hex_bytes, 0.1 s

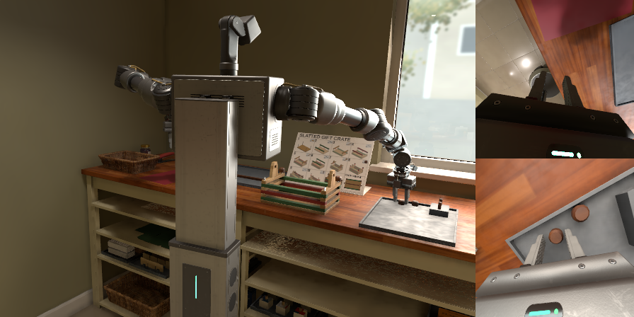R 755 489 1621, 15 98 14, 68 0 -73, 40. L -309 304 1852, 0 100 0, 93 0 38, 33. Base. Camera 515, 1 19 98, 100 -3 0

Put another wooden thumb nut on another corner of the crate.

800800800800800800A39800800800800800800B33800800800
